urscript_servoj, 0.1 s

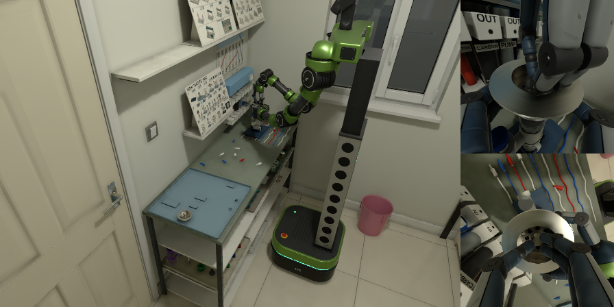R joints 10 14 104 -8 -79 -168, 588 -324 1031, 0 1 -100, -92 39 0, 8, tips 0 -13 145, 12 12 146, -12 12 147. L joints -38 27 51 85 -51 4, 585 -323 998, 62 -74 -26, -76 -65 1, 67, tips 0 41 145, 12 -45 147, -12 -41 147. Torso joints 738. Base. Camera -169 1647 1980, 37 -74 -56, -89 -45 0
servoj([0.1707, 0.2479, 1.8219, -0.1413, -1.3867, -2.9369]) # right
rq_move(240) # right
set_thumb([0.000, -0.013, 0.145]) # right
set_index([0.012, 0.012, 0.146]) # right
set_middle([-0.012, 0.012, 0.147]) # right
servoj([-0.6719, 0.4794, 0.8854, 1.4809, -0.8940, 0.0692]) # left
rq_move(119) # left
set_thumb([0.000, 0.041, 0.145]) # left
set_index([0.012, -0.045, 0.147]) # left
set_middle([-0.012, -0.041, 0.147]) # left
set_torso([0.738])
set_base([0.000, 0.000, 0.0000])

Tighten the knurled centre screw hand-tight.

servoj([0.1728, 0.2426, 1.8093, -0.1398, -1.3706, -2.9353]) # right
rq_move(239) # right
set_thumb([0.000, -0.013, 0.146]) # right
set_index([0.012, 0.012, 0.147]) # right
set_middle([-0.012, 0.012, 0.146]) # right
servoj([-0.6719, 0.4833, 0.8799, 1.4777, -0.8923, 0.0660]) # left
rq_move(149) # left
set_thumb([0.000, 0.025, 0.142]) # left
set_index([0.012, -0.029, 0.146]) # left
set_middle([-0.012, -0.030, 0.146]) # left
